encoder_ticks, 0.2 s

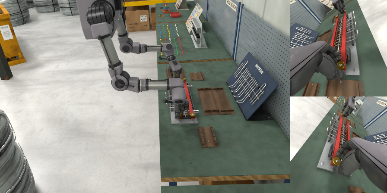R joints 7 6 82 42 -81 -82, 426 -215 64, 1 -1 -100, 22 98 -1, 33, tips 14 24 124, 23 72 125, 5 71 125, -11 40 60, -27 37 55. L joints 1 11 87 45 -73 -69, 418 252 64, -1 1 -100, -46 89 1, 36, tips 15 -21 124, 23 -73 126, 5 -72 125, -11 -40 63, -27 -37 58. Torso joints 709. Base. Camera 341 -1437 955, -8 85 -52, 100 5 -7
2124,2117,2979,2526,1123,1119,33,14,24,124,23,72,125,5,71,125,-11,40,60,-27,37,55,2063,2174,3036,2558,1217,1267,36,15,-21,124,23,-73,126,5,-72,125,-11,-40,63,-27,-37,58,709,0,0,2048

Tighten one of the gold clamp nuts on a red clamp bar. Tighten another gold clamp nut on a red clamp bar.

2221,2102,2853,2509,975,877,35,14,22,124,22,72,125,5,71,125,-11,40,65,-27,37,58,1989,2137,3105,2429,1366,1526,36,15,-21,124,23,-73,126,5,-72,125,-11,-40,66,-27,-37,59,709,0,0,2048
